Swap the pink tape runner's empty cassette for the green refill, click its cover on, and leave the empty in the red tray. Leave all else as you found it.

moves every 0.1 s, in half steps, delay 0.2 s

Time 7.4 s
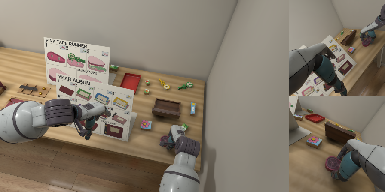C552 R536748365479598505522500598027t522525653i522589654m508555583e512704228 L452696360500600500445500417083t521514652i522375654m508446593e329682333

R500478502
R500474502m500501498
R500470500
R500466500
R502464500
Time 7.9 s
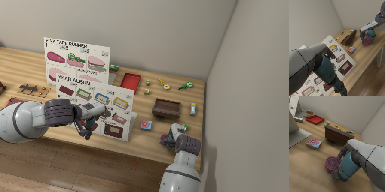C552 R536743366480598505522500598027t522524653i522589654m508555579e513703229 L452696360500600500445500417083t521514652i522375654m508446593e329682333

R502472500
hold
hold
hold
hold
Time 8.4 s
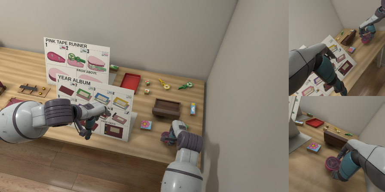C552 R536736366480598505522500598028t522525653i522589654m508556578e515702229 L452696360500600500445500417083t521514652i522375654m508446593e329682333

hold
R481506503498522500500
R464512506498546500500
R461518505500556500500e443538490
R471516505500560498500e459526491
R481516507500560498500e484510497
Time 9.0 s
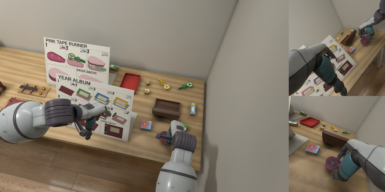C552 R533738366480598507537501593028t522524653i522589654m508556578e509705229 L452696360500600500445500417083t521514652i522375654m508446593e329682333

R486514508500556498500e504496503
R493522503500536498500e506496503
R496528501
R496532499
R498524500
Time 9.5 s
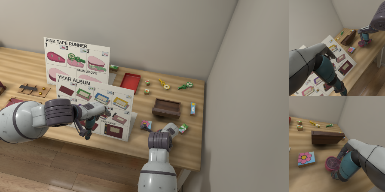C552 R528741368486598516575500566028t522525653i522589654m508556578e505708228 L452696360500600500445500417083t521514652i522375654m508446593e329682333

R500514500
hold
hold
hold
Rt501510499i501490499 L531516509498502498500t500498501i499502501
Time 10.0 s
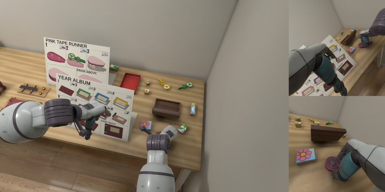C552 R528747368486598516576500564028t522525653i522589654m508556578e504709228 L452696360500600500445500417083t521514652i522375654m508446593e329682333

R500498500t500503500i500497500 L566534517497506495500t500495501i499506500
Rt500499500i500501500 L591550524497510495500t500492501i500509500
R504500501502500502500 L601558527495512493500t500490501i500509500
R505502495511500508500t500499500 L605560524495514491500t500489501i500509500
R504502489520502516500i500501500 L604560522496514489500t500492499i500510500
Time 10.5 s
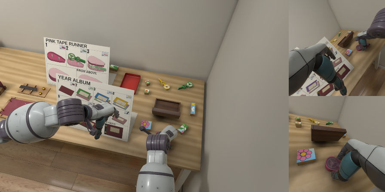C552 R528747368487598516576500564029t521523653i522591655m508556578e504709228 L463702363502600498442499419076t521510653i521381655m508446593e338686333

R506502487525504519500t500497500i500503500 L604560518494512489500t500495499i500505500
R506504487527504521500t500493500i500508500m500499504 L604560518494512489500t500494499i500505500
R508504487527502521500t500491500m500499507 L604560520494514489500t500496500e574508496
R510506488527502519500t500495500m500501509 L604562522494514489500t500496500
R508506489529504519500i499501500m500500508 L601560523494514489500t500495500
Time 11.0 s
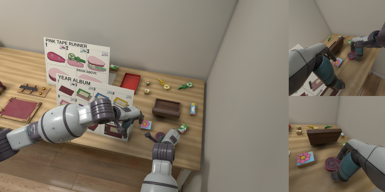C552 R529747367475591532578499563035t522520653i522595655m508555579e503712219 L492719368508599490432498427056t522496653i521393655m508446593e359692332

R506506489527504519500m500500507 L596562519492514488500
R506506491516502511500t499500500m500499505 L582552516494510489500i500504500m500500499
Rt498500500 L566542515495508491500t500490500i501512500m500500496
R500502500502500500500 L539524511t500499500i500499500m501500500
Lm500500501
